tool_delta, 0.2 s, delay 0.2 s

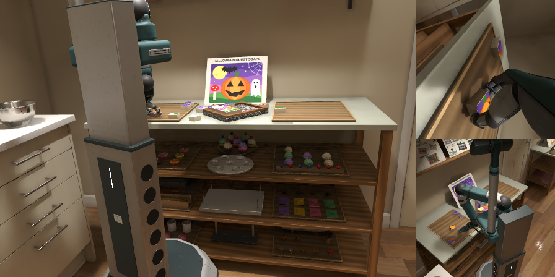R -303 373 1649, 45 77 46, -79 10 61, 49, tips 15 14 124, 21 79 125, 4 78 125. Base. Camera 402, -2 31 95, 100 6 0

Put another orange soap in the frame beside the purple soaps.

R483496482501501502485t500508499i500494499m500497499 B500500500
